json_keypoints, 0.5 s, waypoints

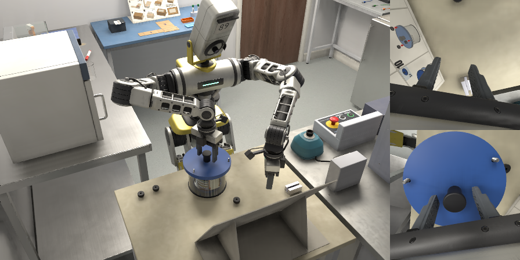R 383 -124 155, 0 0 -100, 84 55 0, 60. L 550 55 110, 0 -1 -100, -89 46 0, 50. Base. Camera 1375 -502 1061, -76 26 -59, 34 94 -3
{"right": {"points": [383.0, -124.5, 275.0, 349.7, -146.3, 155.0, 416.5, -102.6, 155.1]}, "left": {"points": [550.8, 56.6, 229.9, 519.2, 71.1, 109.8, 581.7, 38.7, 110.0]}, "base": [0.0, 0.0, 0.000]}

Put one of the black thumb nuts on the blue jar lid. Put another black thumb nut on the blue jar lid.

{"right": {"points": [368.0, -192.2, 340.9, 340.0, -212.3, 220.8, 396.8, -171.9, 221.1]}, "left": {"points": [537.9, -0.9, 201.7, 492.5, -12.9, 85.8, 555.0, -45.2, 86.0]}, "base": [0.0, 0.0, 0.001]}
